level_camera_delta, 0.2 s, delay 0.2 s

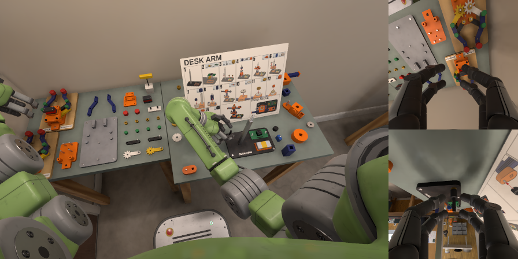R 132 665 362, 72 69 6, -9 0 100, 27, tips 18 -21 147, 18 21 147, -18 19 146, -18 -19 146. L -579 530 376, 3 99 16, -99 0 16, 30, tips 18 23 147, 18 -23 146, -18 -22 146, -18 23 147. Base. Camera 727, 0 87 49, 100 0 0

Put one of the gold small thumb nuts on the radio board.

R420482492493490511499t500500500i500499501m500501500r500498501 L500500500500500500501t500500500i500499500m500500500r500500500 B500500500
